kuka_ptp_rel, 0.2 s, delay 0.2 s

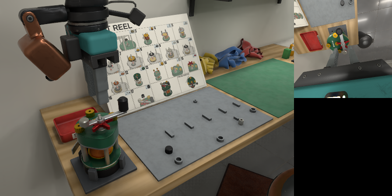R joints -25 20 67 0 93 -27, 781 334 208, 0 0 -100, -78 62 0, 30. Camera 579 667 409, 26 -83 -49, -96 -29 -2

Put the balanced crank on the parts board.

; hold
